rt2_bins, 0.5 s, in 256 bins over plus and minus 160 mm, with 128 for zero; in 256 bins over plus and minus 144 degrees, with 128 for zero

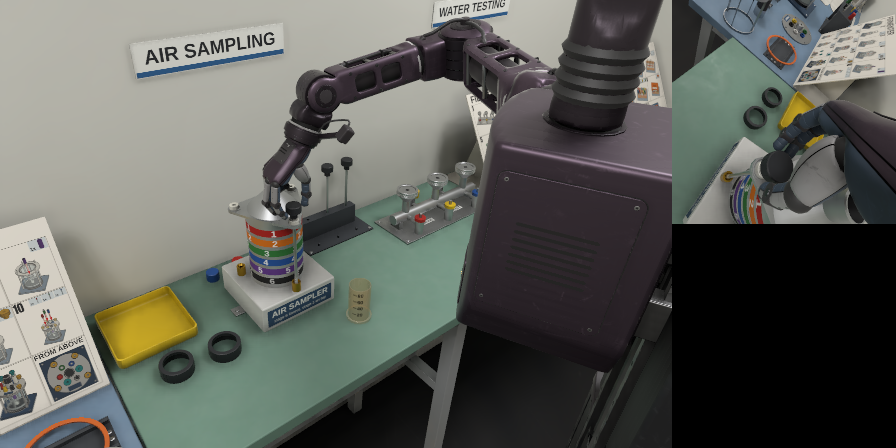R 467 -166 1030, -9 -16 -98, 47 86 -19, 32, tips 13 17 104, 20 61 105, 5 62 105, -8 34 52, -18 33 47. Base. Camera 47 478 1487, 39 -75 -54, -88 -47 1

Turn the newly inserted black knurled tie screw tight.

0 128 128 128 128 128 167 182 128 132 128 128 124 128 128 125 128 128 128 130 128 128 129 128 128 128
